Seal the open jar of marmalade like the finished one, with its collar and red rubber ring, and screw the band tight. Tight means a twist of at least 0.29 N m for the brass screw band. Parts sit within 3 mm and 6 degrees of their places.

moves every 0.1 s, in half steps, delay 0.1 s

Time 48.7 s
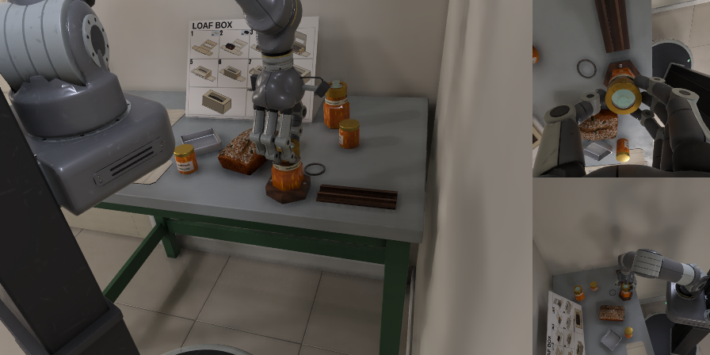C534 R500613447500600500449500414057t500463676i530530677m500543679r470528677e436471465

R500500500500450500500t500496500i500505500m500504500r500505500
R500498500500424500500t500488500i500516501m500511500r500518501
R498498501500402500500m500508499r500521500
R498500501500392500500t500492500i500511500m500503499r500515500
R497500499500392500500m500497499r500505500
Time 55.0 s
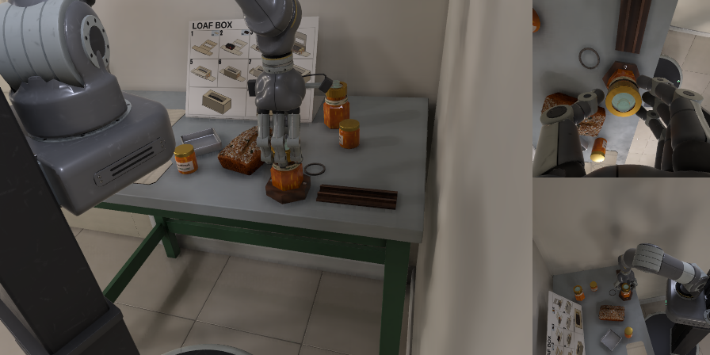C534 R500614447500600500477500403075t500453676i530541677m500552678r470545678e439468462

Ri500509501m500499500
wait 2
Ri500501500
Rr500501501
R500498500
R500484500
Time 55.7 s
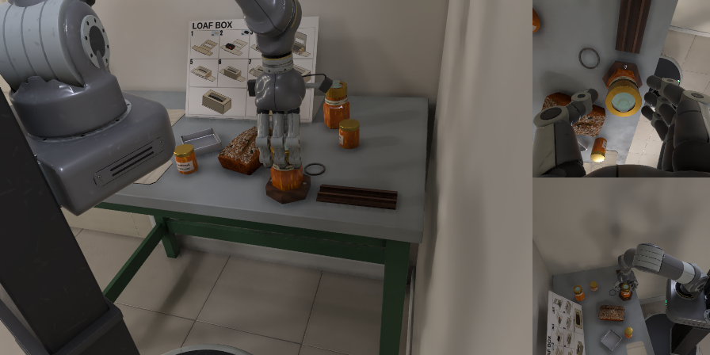C534 R500613447500600500477500403080t500448676i530550678m500551678r470551678e438468462

R500464500
R499440498
R498424497
R499418498
R500422500
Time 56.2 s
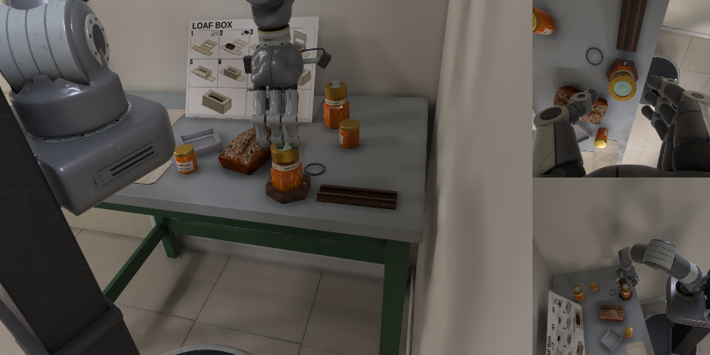C534 R499597447501600500477500403080t500447676i530550678m500551678r470551678e429458452

R501436502
R500450500
R500464500
R501478502
R501490502
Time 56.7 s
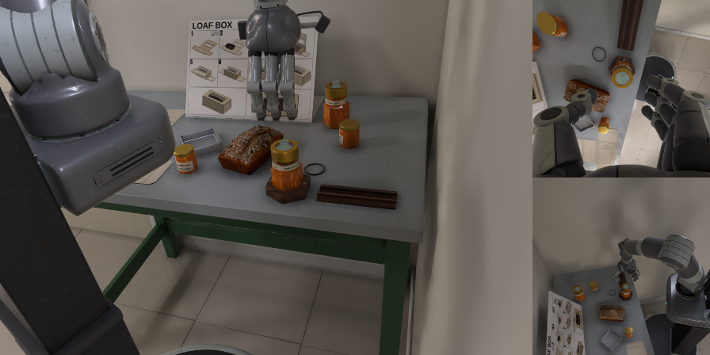C534 R499584447500600500477500403080t500447676i530550678m500551678r470551678e422453445

hold
hold
hold
hold
hold
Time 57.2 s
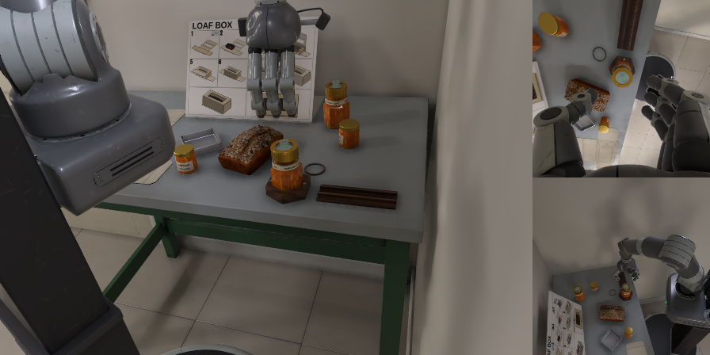C534 R499584447500600500477500403080t500447676i530550678m500551678r470551678e422453445

hold
hold
hold
hold
hold
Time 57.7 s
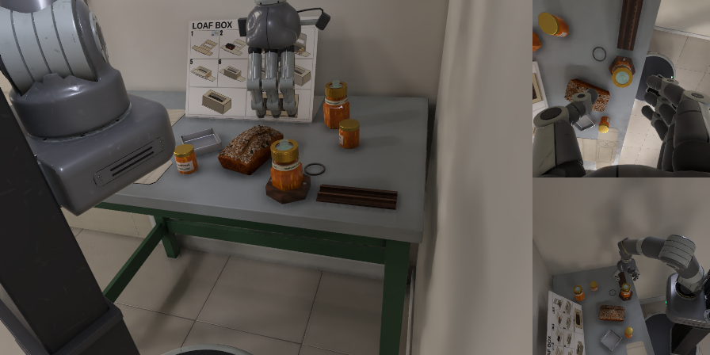C534 R499584447500600500477500403080t500447676i530550678m500551678r470551678e422453445

done
